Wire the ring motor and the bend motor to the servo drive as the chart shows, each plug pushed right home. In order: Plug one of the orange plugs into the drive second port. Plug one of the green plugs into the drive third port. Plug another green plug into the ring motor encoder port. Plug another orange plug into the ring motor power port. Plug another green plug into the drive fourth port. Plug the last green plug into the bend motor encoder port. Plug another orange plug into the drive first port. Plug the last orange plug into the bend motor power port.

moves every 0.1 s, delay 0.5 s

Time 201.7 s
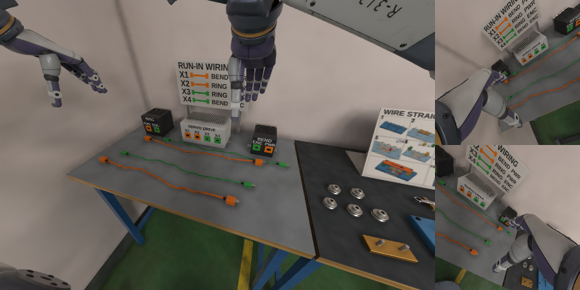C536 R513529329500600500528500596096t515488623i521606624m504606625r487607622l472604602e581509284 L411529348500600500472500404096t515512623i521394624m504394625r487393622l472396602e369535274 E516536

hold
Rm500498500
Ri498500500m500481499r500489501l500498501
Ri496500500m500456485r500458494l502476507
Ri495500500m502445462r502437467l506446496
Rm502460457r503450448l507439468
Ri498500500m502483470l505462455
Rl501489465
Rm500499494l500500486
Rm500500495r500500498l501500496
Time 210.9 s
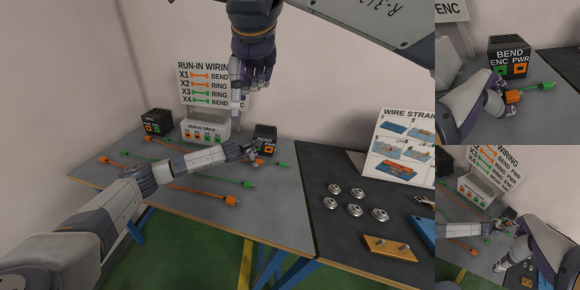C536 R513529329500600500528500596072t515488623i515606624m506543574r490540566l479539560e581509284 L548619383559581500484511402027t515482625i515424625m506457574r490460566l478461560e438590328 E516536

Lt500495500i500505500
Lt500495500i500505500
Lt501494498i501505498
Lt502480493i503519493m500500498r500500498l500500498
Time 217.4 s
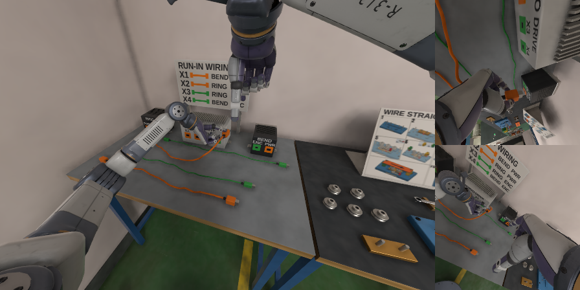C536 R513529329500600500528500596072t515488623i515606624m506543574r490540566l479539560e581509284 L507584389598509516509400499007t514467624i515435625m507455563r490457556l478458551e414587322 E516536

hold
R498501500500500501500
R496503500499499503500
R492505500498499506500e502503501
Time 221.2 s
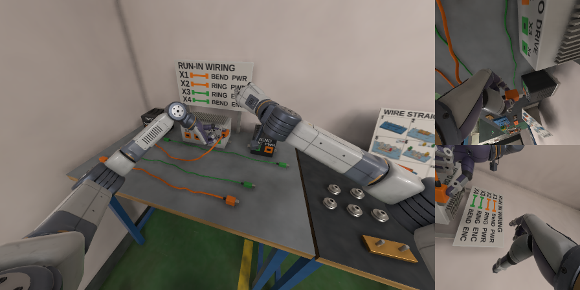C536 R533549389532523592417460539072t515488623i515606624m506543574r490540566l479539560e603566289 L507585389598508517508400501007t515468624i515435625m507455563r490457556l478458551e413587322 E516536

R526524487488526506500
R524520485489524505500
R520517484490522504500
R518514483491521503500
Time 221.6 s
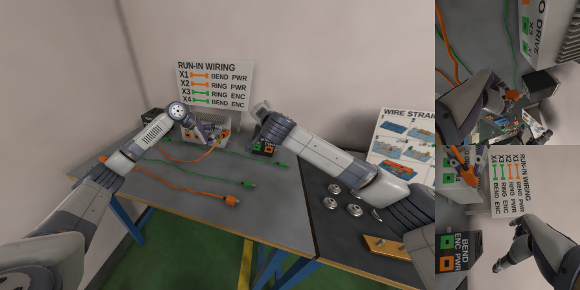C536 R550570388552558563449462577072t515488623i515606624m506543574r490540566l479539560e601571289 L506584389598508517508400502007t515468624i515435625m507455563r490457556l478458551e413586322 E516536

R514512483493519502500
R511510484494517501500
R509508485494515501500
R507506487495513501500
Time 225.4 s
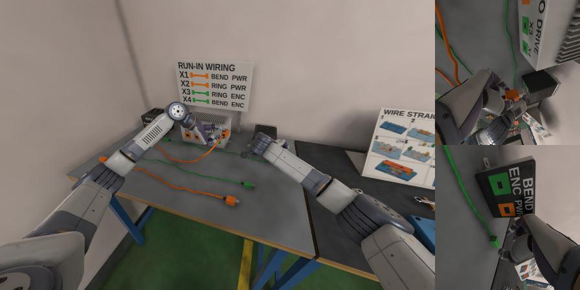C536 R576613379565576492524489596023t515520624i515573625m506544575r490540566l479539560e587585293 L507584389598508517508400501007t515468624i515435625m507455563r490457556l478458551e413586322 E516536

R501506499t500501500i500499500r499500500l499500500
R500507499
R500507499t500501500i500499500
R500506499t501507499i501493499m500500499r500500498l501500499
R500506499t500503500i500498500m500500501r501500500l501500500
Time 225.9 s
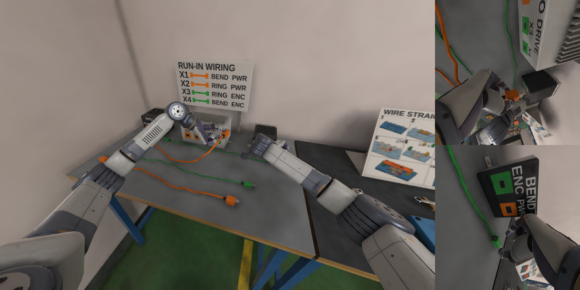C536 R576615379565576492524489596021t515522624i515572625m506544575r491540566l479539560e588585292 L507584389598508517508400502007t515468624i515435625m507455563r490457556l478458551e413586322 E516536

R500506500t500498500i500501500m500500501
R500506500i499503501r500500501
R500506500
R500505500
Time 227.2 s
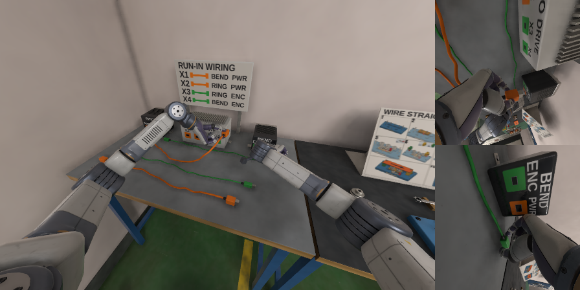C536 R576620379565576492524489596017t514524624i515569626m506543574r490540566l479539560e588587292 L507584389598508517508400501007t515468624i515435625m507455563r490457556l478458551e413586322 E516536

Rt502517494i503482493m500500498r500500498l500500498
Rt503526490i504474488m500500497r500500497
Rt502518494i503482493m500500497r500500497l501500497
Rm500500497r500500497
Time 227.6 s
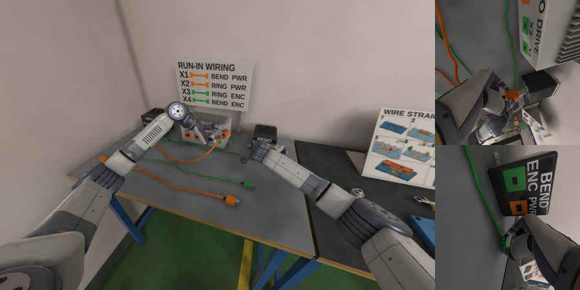C536 R576620379565576492524490596008t514530625i515561626m506543574r490540566l479539560e588587292 L507584389598508517508400502007t515468624i515435625m507455563r490457556l478458551e413586322 E516536

Rt504519494i501482493m500500497r500500497l501501497
R500499500t504518494i501483493m500500497r500500497 Lt505465484
R498494498m500500497r500500497l500500498
R496487497m500500497r500501497l500500498
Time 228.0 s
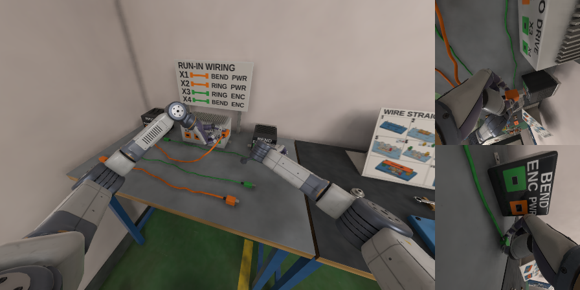C536 R576621379565576492524489596004t514532624i517559625m506544573r490540564l479539558e588587292 L507584389598508517508400502007t515468624i515435625m507455563r490457556l478458551e413586322 E516536

R495481496i503484494m500500497l500500498
R494479495
R494480494m500500497r500501498l500501498
R494482494499498499500
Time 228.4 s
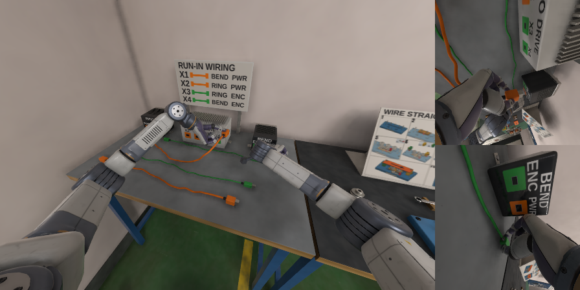C536 R576620379565576492524489596005t514532624i517559625m506544569r490540561l479540555e588587292 L507584389598508517508400501007t515468624i515435625m507455563r490457556l478458551e413586322 E516536

R495486495495496497500
R496491495490494496500m500501499r499501499l500501499
R497494495488492495500
R497495495488492495500
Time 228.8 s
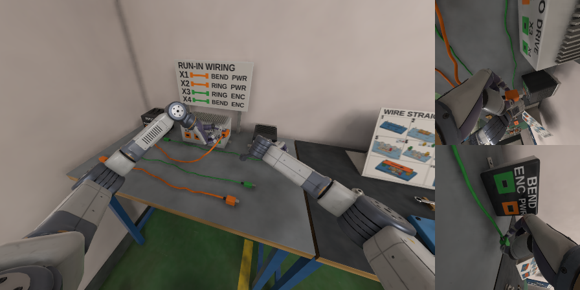C536 R574614377565576492524489596005t515531624i516559625m507544565r490541558l479540553e588585292 L507584389598508517508400501008t514468624i515436625m507455563r490457556l478458551e413586322 E516536

R498495495488492495500
R498496495488492495500
R498496495488491495500
R498496495488491495500e501490502
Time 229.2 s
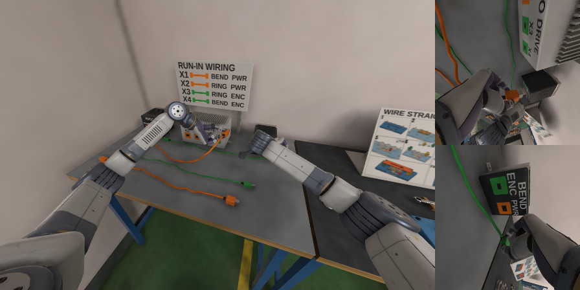C536 R572608375568573491519495598005t515532624i516559625m507544563r490542556l478541551e589583293 L507584389598508517508400501008t514468624i515436625m507455563r490457556l478458551e413586322 E516536

R499496495488492495500
R499496495488492495500 L500500500
R499497495488492495500
R499497496488492495500
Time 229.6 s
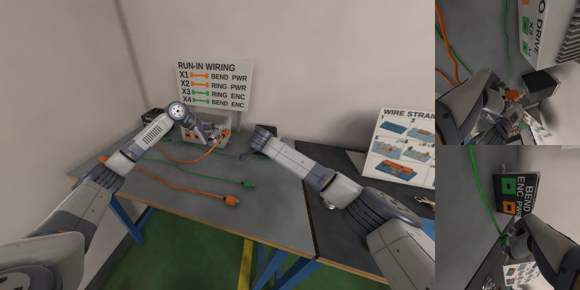C536 R572606373574566487508511599005t515532624i516559625m507545563r490542556l478542551e589580294 L507584389598508517508400501008t514468624i515436625m507455563r490457556l478458551e413586322 E516536

R499497496488492495500
R500497495488492495500
R500498495488492495500
R501499495488492495500
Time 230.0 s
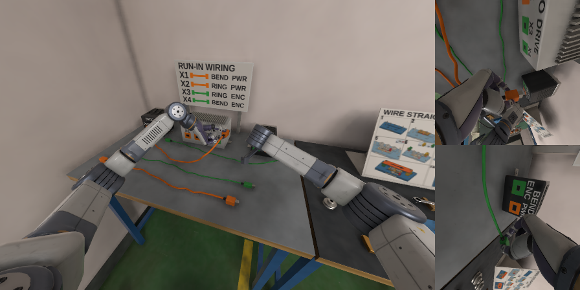C536 R571605371580558486497527596005t515532624i516559625m507545563r490542556l478542551e589577295 L507585389598508517508400501008t514468624i515436625m507455563r490457556l478458551e413587322 E516536

R501499495488492495500
R501498495488492495500
R501498496489492495500
R500498496488492495500
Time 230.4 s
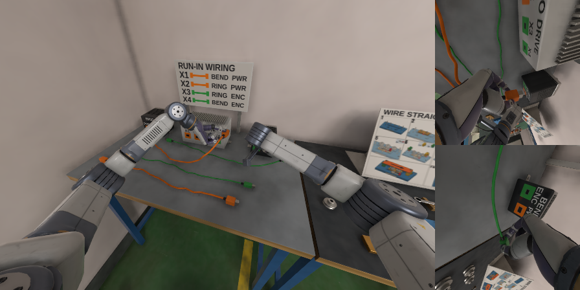C536 R571603369586550486489543589005t515532624i516559625m507545563r490542556l478542551e588574295 L507585389598508517508400502008t514468624i515436625m507455563r490457556l478458551e413587322 E516536

R501499496488492495500
R502499496488492495500
R503499496488491495500 Lt507464483
R503499496488492495500
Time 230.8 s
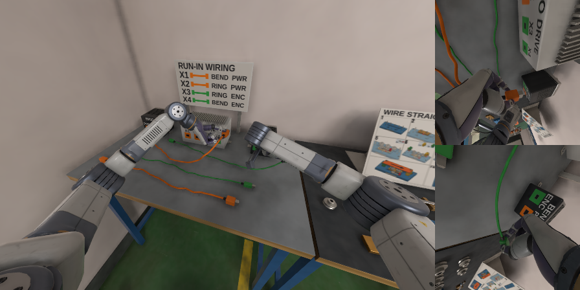C536 R572602367590541489483559579005t515532624i516559625m507545563r490542556l478542551e588572296 L507585389598508517508400502008t514468624i515436625m507455563r490457556l478458551e413587322 E516536

R503498495488492495500
R503499495488492495500
R505499495488492495500
R505500496488492495500
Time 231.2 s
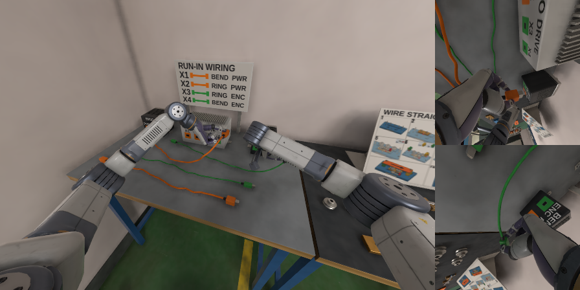C536 R572601366594533493480572566005t515532624i516559625m507545563r490542556l478542551e588571296 L507585389598508517508400502008t514468624i515436625m507455563r490457556l478458551e413587322 E516536

R506499496488492495500
R505499496488492495500
R506499496489492495500
R506499496489492495500
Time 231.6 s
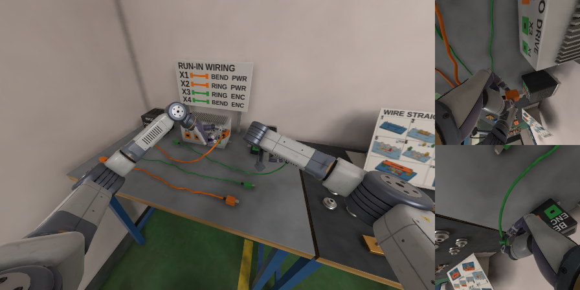C536 R574601364597525500478584550005t515532624i516559625m507545563r490542556l478542551e588569296 L507585389598508517508400502008t515468624i515436625m507455563r490457556l478458551e413587322 E516536

R507500496489493496500e504493499
R506501497490493496500e504488500
R506501498491494496500
R506500498492495497500e503491499
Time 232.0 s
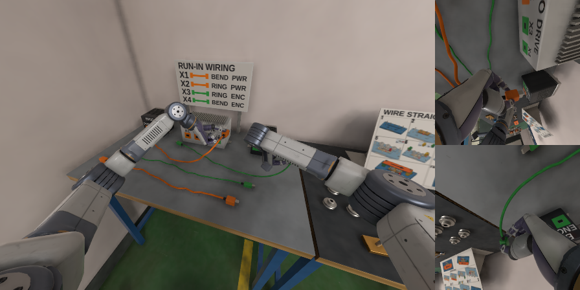C536 R576600363598519507480592533005t515532624i516559625m507545563r490542556l478542551e589568296 L507585389598508517508400502008t515468624i515436625m507455563r490457556l478458551e413587322 E516536

R505499498493496498500
R504499497495496498500
R503501497496497498500e503495499
R503500499497497498500
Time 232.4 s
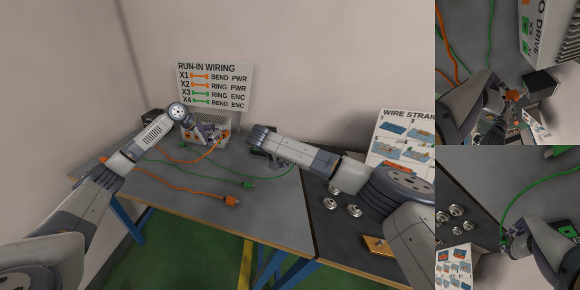C536 R579600362598514515483597517005t515532624i516559625m507545563r490542556l478542551e591565296 L507584389598508517508400501008t515468624i515436625m507455563r490457556l478458551e413586322 E516536

hold
R501500500499500500500
hold
hold
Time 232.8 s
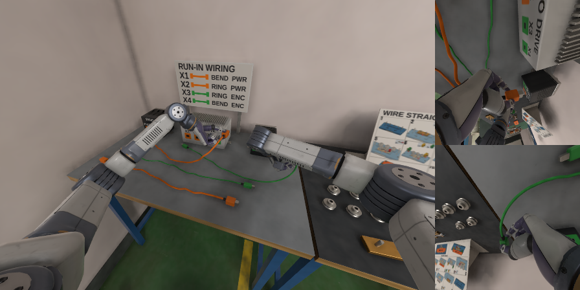C536 R581601361597512520487599506005t515532624i516559625m507545563r490542556l478542551e592563296 L507585389598508517508400501008t515468624i515436625m507455563r490457556l478458551e413587322 E516536

hold
B500504500
B500513500
B501525500
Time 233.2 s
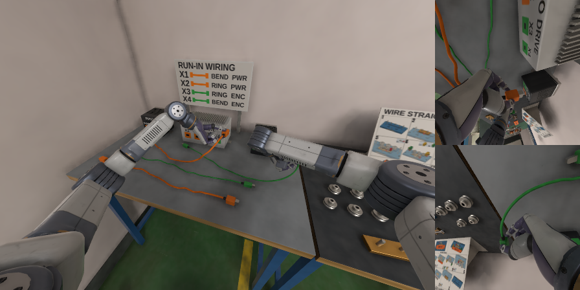C536 R581599361597511522488599503005t515532624i516559625m507545563r490542556l478542551e592560295 L507584389598508517508400502008t515468624i515436625m507455563r490457556l478458551e413586322 E516536

B501536500
B501546499
B502554499
B501560499
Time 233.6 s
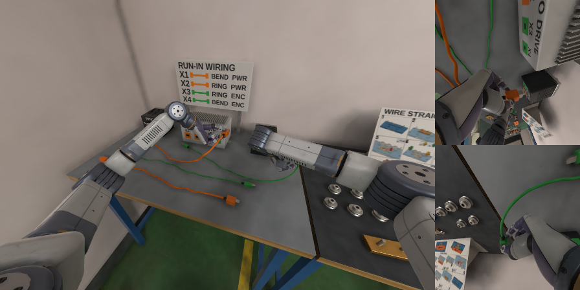C536 R581600361597511522488599503005t515532624i516559625m507545563r490542556l478542551e592561296 L506584389598508517508400501008t515468624i515436625m507455563r490457556l478458551e413586322 E516536

Lt504464483 B501563499
B502564499
B501564499
B501562500
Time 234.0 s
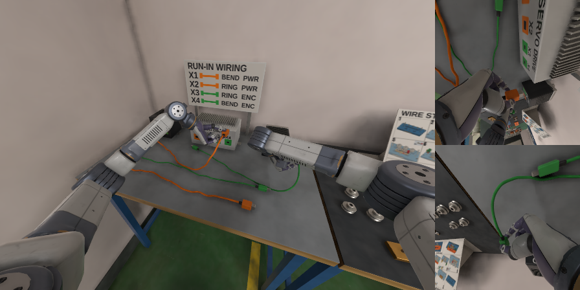C536 R581600361597511522488599503005t515532624i516559625m507545563r490542556l478542551e595561295 L506584389598508517508400501008t516468624i515436625m507455563r490457556l478458551e416586321 E516536

B502556500
B501548499
B500539499
B501530500
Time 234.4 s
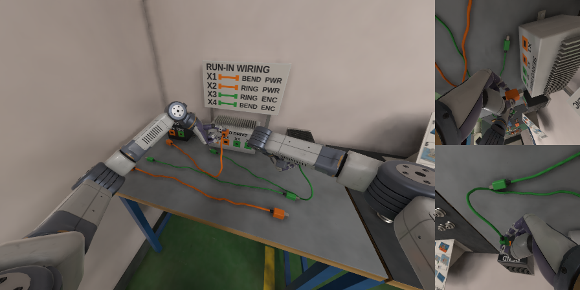C536 R581600361597511522488599503005t515532624i516559625m507545563r490542556l478542551e596561295 L507584389598508517508400502008t517468624i515436625m507455563r490457556l478458551e417586321 E516536

B501518500
B500508501
B500501511
Lt502464483 B500499528
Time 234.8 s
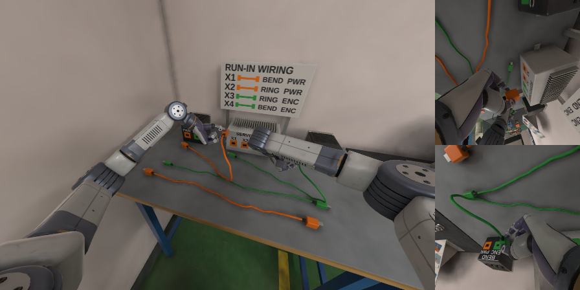C536 R582600360597511522488599503005t515532624i516559625m507545563r490542556l478542551e595560295 L507584389598508517508400502008t517468624i515436625m507455563r490457556l478458551e416586321 E516536

B500499542
B500500546
B500501539
B500501523
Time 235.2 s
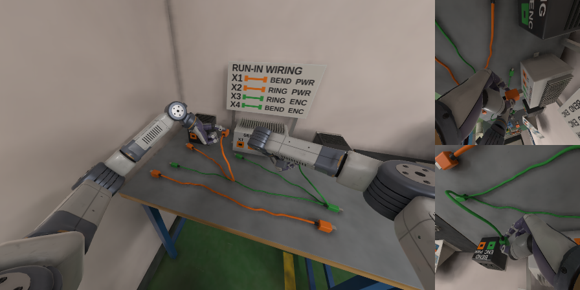C536 R582600360597511522488599503005t515532624i516559625m507545563r490542556l478542551e593561295 L507584389598508517508400502008t517468624i515436625m507455563r490457556l478458551e414586322 E516536

hold
hold
R501500500
hold
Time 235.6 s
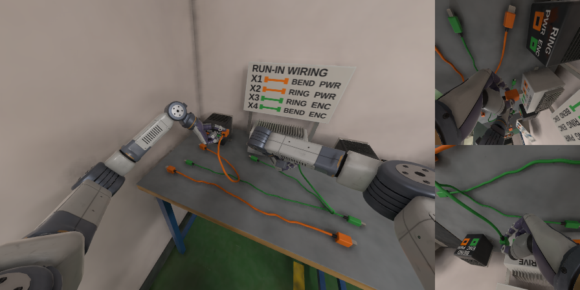C536 R581600361597511522488599503005t515532624i516559625m507545563r490542556l478542551e594561294 L507584389598508517508400502008t515468624i515436625m507455563r490457556l478458551e416586323 E516536

hold
hold
hold
hold
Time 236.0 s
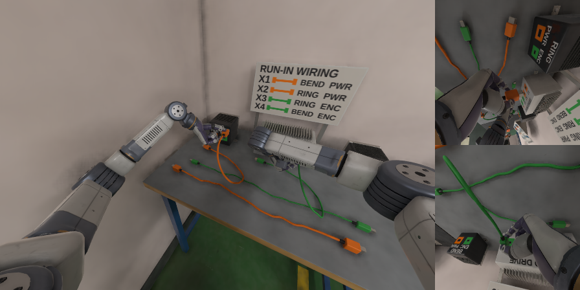C536 R581600361597511522488599503005t515532624i516559625m507545563r490542556l478542551e592561296 L506584389598508517508400502008t515468624i515436625m507455563r490457556l478458551e413586322 E516536

R498502502
R496504505
R495506508499500500500
R496507510
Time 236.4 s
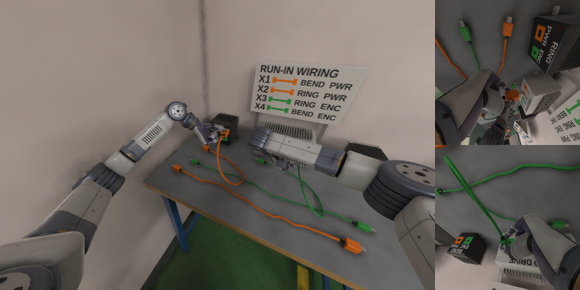C536 R581599361597511522488599503005t515532624i516559625m507545563r490542556l478542551e592561296 L507584389598508517508400502008t515468624i515436625m507455563r490457556l478458551e414586322 E516536

R496509512499499500500
R496509512
R496509512499499500500
R496508511
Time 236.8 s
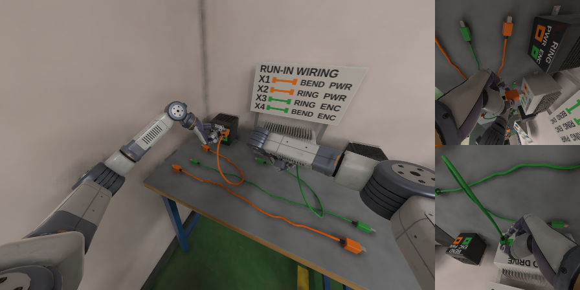C536 R580601362597511522488599503005t515532624i516559625m507545563r490542556l478542551e591561296 L507584389598508517508400502008t515468624i515436625m507455563r490457556l478458551e413586322 E516536

R497508511
R498509511499499500500
R498510511
R499510510
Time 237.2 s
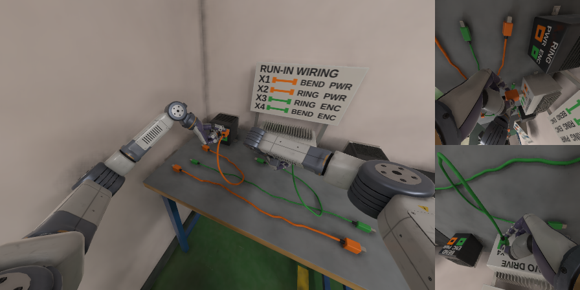C536 R579604367597511522488599501005t515532624i516559625m507545563r490542556l478542551e586563298 L507584389598508517508400502008t515468624i515436625m507455563r490457556l478458551e413586322 E516536

R499509510
R500508510
R500507508
R501505506
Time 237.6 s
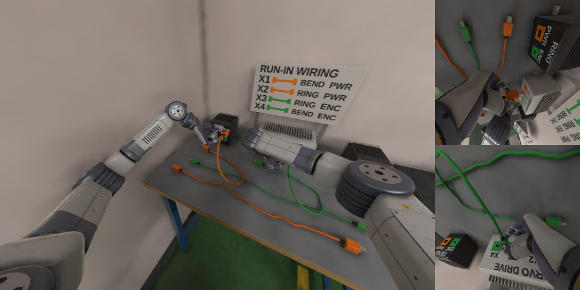C536 R578607371597512523488599500005t515532624i516559625m507545563r490542556l478542551e581565300 L507584389598508517508400502008t515468624i515436625m507455563r490457556l478458551e413586322 E516536

R501503503
hold
hold
hold
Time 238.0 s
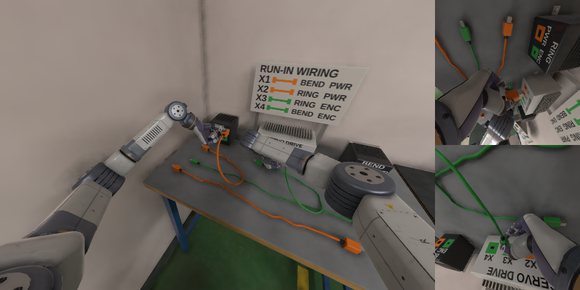C536 R577611375597512523488599499005t515532624i516559625m507545563r490542556l478542551e576567301 L507584389598508517508400502008t515468624i515436625m507455563r490457556l478458551e413586322 E516536

R500500501
R500500501500500501500
R500499501
R501499502499499501500
R501499503499499501500
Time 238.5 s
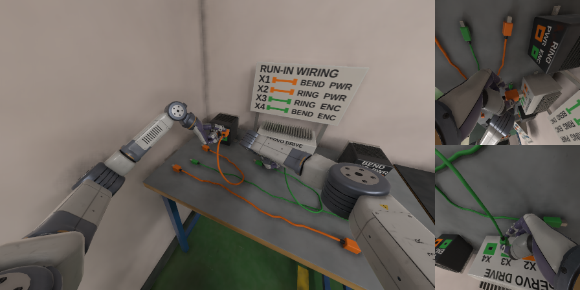C536 R578612376597512523488599499005t515532624i516559625m507545563r490542556l478542551e574568301 L507584389598508517508400502008t515468624i515436625m507455563r490457556l478458551e413586322 E516536

R501499503
R501499503500500501500
R501499503
R501500503
